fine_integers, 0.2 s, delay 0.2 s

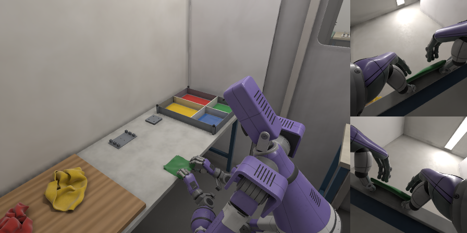R 490 -31 809, 94 29 -20, 19 6 98, 34, tips 15 21 124, 21 69 125, 4 71 125, -13 69 121. L 493 65 807, 89 -29 -36, -35 11 -93, 35, tips 15 -20 125, 21 -70 125, 4 -71 125, -13 -70 122. Base. Camera -26 795 1760, 52 -68 -52, -80 -60 -2
48993,-3136,80872,11797,15974,12999,3406,1519,2105,12434,2082,6942,12518,409,7081,12530,-1275,6941,12140,49272,6545,80746,-12669,17485,-11915,3498,1508,-2037,12453,2071,-6954,12535,419,-7117,12542,-1251,-7015,12171,0,0,0

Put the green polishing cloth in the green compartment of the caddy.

49006,-3124,80886,11822,16015,12955,2116,1521,2799,12436,2080,6381,12516,410,6298,12528,-1273,6161,12137,49271,6508,80765,-12673,17485,-11923,2060,1512,-2782,12456,2069,-6176,12534,420,-6319,12541,-1249,-6231,12169,6,-2,0
